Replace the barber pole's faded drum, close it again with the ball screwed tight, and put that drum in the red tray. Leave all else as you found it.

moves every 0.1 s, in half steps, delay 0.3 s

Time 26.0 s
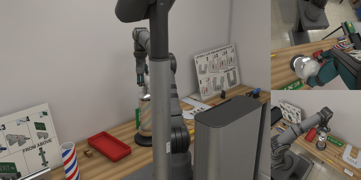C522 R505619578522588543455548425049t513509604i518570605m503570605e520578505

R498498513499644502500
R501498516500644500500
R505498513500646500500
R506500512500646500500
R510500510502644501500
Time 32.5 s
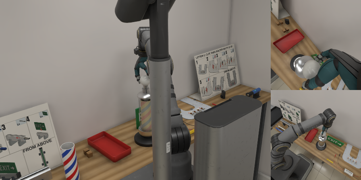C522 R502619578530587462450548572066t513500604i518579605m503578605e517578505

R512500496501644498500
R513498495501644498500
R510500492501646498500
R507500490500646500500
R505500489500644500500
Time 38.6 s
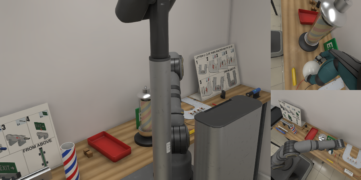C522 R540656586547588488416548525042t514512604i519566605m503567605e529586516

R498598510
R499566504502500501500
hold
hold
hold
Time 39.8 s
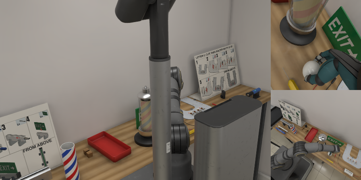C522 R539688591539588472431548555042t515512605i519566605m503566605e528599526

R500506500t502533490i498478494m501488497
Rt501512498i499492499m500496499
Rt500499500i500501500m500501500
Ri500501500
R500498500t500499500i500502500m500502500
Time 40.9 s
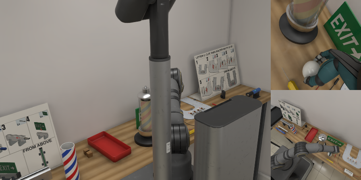C522 R540692591539588472431548555049t515509604i520570605m504570605e529600527

hold
hold
Rm500499500
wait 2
R497470498t500496500i500504500m500504500
R495440494499502502500t500497500m500503500
R488416482492518514500t500495500i500505500m500505500
R483416469484536530500
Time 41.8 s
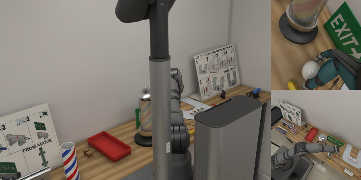C522 R540692591539588472431548555067t513500605i518579606m503579606e529600527

R476428457476558549500t500496499i500504499m500505499
R477440450473574564500
R483444451478582577500t500497499m500503500
R494438457488584584500t500498500
R499432463495584587500t500498500i500502500m500502501
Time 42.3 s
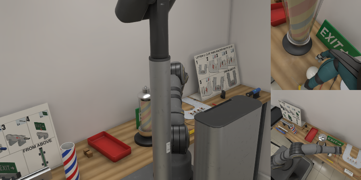C522 R535675584514590458437541566080t513493604i518586605m503586605e531593522

R501430467499584585500i500501500m501500500
R496432471503582587500t500499500i500501500m500501500
R491436474507580585500
R484440481513574580500
R479444488516566567500
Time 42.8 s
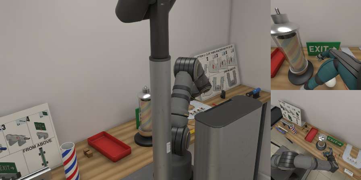C522 R530662577442573465467518593081t513491604i518589604m504589606e543585511

R483462493514544544500
hold
hold
hold
hold
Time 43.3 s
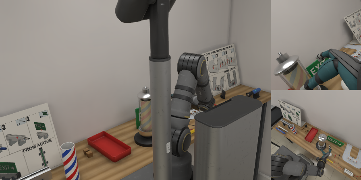C522 R526646575405529514515502599081t513490603i518589604m503589605e545578499

hold
R499500502
R496500502
hold
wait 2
R480498501502500501500
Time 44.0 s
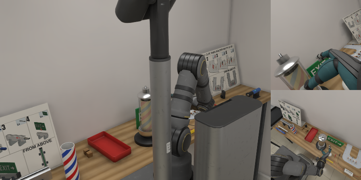C522 R525646576405528514515502599081t513490603i518589604m503589605e545578499

R461496500
R441496500
R436498501
R433500505
R434502508
R435500509
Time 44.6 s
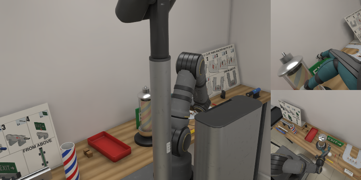C522 R520645576405527515516502599081t513490603i518589604m503589605e543577499

R438500508
R455498505
R474498502
R490498500
hold
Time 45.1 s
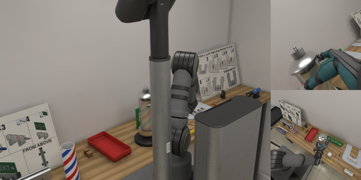C522 R507645577405527514515502599081t513490603i518589604m503589605e539575499

hold
Rt500504501m500498500
Rt500510501m500492500
R497500500t500513501m500489500
Rm500489500
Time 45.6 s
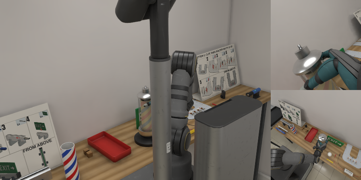C522 R503645577405527515516502599081t513490603i518590604m503589605e538575498

Rt500505502i500494502m500498500
Rt501521502i499482504m500492500
Rt501536499i499471504m500486500
Rt502540497i499470503m500483500
R497500500t502542494i499469501m500481498
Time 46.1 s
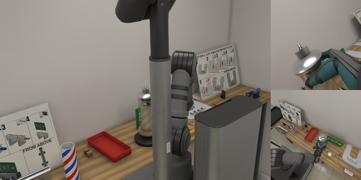C522 R502645577405527515516502599074t513499606i518588605m503584605e538575498

hold
Ri500471501m500481498
Ri500473501
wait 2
R498470499
R498438499
R498404499500500500500
R498390499
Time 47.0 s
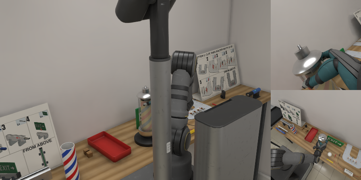C522 R502645577405527515516502599068t512501606i517582606m503582605e538575498

R500374500
R502360501
R505352503
R505350503
R503354502
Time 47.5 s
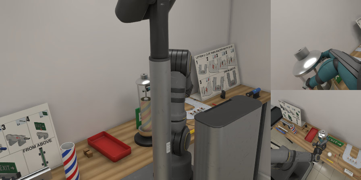C522 R502623577405527514516502599068t511501606i517582606m503582605e531570486

R502360501
R504366508500502500500
R510376517500506500500
R525410537502516501500
R540454557500524503500
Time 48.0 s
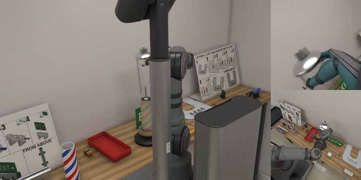C522 R503592577405528514516502599068t511501606i517582606m503582605e525568472

R554516577500522503500
R561562584
R555606575500508500500
R543628561500506500500
R528640547500506500500t505542494i500474501m500482499
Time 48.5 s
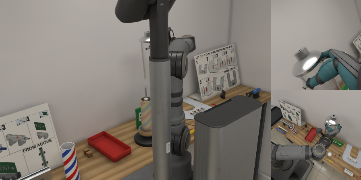C522 R511580588407527526527502596068t511501606i517582606m503582605e526568475

R521644539500506500500
R522646535500506500500
R520646534500506500500e542536569
R521642536500506500500
R519640540500506500500
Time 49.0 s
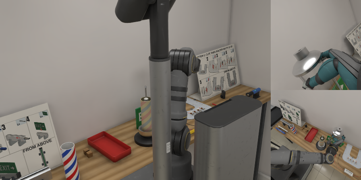C522 R519608601408527530531502595068t512501606i518582606m503582605e534572491

R512628535
R506614526
R502600514
R504588505
R502558501
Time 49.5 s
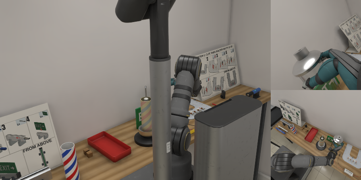C522 R523637609409527533534502594068t512501606i518582606m503582605e543582508

hold
R498504499
Ri499475501
hold
hold
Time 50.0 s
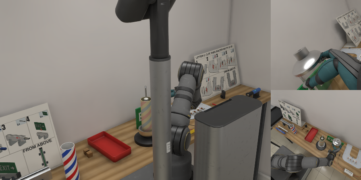C522 R524653610409527533535502594068t512501606i518582606m503582605e547591516

hold
R500498500
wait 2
R503514502502502504500
R505528503504502508500
R507534505504500508500
R505526503
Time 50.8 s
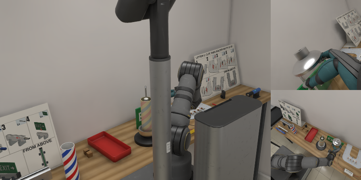C522 R524653610409527533535502594068t512501606i517582606m502582605e547591516

R502516501502500501500
R500508500t502532498i500482502m501486500
Rt501511501i500494501m500495500
Rt500499500i500501500m500501500
Rt500499500i500501500m500501500
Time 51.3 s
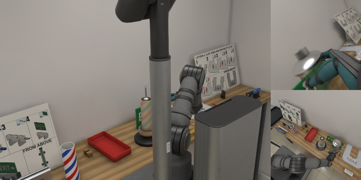C522 R525659611409523534535502594068t512501606i517582606m502582605e549596519

Rt501499500i500501500m500502500
hold
R500500500
hold
hold
R531502487t501498500i500501500m500505500
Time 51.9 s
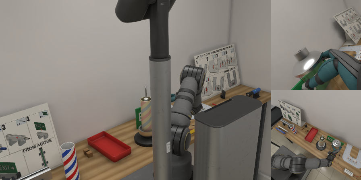C522 R525659611409522534535501594075t512497605i516586605m502584605e549596519

R564504474t501495499i501502499m501505500
R594502456t501494498i502503499m501504500
R592498445500498500500t500497499i501501500m501500500
R550492425500494497500
R496488407497490493500t500501501i500499500m501498500
R442480394495486489500m500497500
R413476391495480487500m500498500
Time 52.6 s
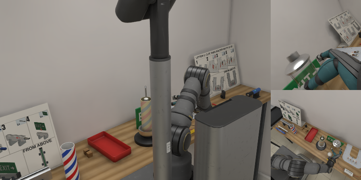C522 R538660605409522534535501594081t513492604i518586605m503589605e554596516

R409480400494474484500t500505501i500499500m499500500
R420488415494472484500t500501500i500501500m500499500
R450496446496478488500i500501500
hold
Ri500499500
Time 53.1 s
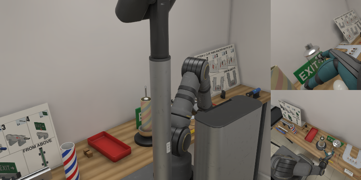C522 R529656582408530524525501597079t513494605i518585605m503586605e549583506

hold
hold
hold
hold
R470506508
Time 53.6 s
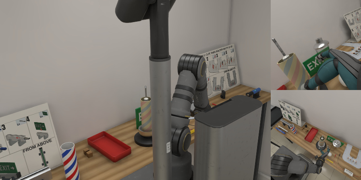C522 R523656575408536515516502599079t513494604i518585605m503585605e546580503

R442510513
R421514516
R425510513
R429510511
R435508509
R453506504
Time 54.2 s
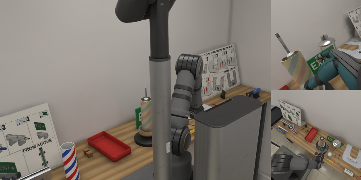C522 R513658577408536514516502599079t513494604i518585605m503585605e544580504

R473502503
hold
hold
hold
Rt500506500i500494500m500495500
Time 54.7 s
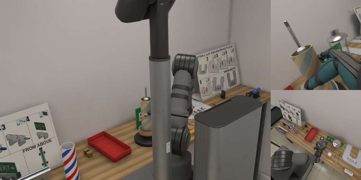C522 R503659578408536514516502599079t513494604i518585605m503585605e540580506

R498500499t500512500i500488500m500489500
Rt500512500i500489500m500488500
Rt500511500i500489500m500488500
Rt500505500i500497500m500498500
Rt501519498i500488499m500495499
Rt502536492i500478497m500490498
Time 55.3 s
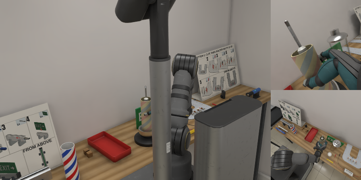C522 R502659578408536514516502599059t513504605i518574605m503576605e540580506

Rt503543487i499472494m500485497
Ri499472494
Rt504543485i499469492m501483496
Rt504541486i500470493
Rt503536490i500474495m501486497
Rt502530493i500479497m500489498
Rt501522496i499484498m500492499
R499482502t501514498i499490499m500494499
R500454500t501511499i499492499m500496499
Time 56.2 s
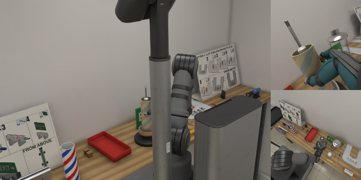C522 R502659578408536514516502599050t513509605i518571605m504572605e540580506

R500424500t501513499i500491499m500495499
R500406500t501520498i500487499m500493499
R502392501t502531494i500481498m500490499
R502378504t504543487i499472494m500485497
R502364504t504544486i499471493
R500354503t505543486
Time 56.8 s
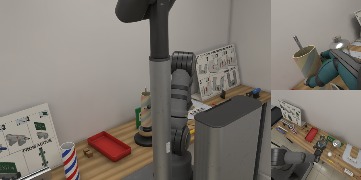C522 R502649578408536514516502599052t513507604i518571605m504571605e537575499

R499348502t504540487i500473494
R500344500t503535491i500477496m501488498
R501348496499496502500t502528495i501481498m501490499
R504354488499494502500t502521497i501486499m500493499
R512382476500482500500t501516498i500489499m500495499
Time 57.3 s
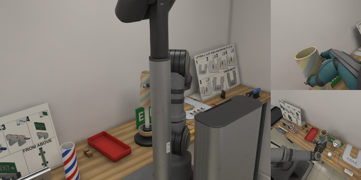C522 R503619579408536514516502599050t513509604i517571605m503571605e529568480

R523424460502466501500t501512499i499492500m500496500
R530490443502460501500t501515499i499490500m500495500
R526554431499466502500t502524496i500484498m500492499
R513604426499476502500t503536491i500476495m500487497
R497630427499482502500t504544486i500470493m500484497
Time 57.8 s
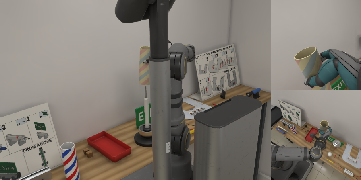C522 R504590574407536506507502600052t513507604i518571605m503572605e525568472

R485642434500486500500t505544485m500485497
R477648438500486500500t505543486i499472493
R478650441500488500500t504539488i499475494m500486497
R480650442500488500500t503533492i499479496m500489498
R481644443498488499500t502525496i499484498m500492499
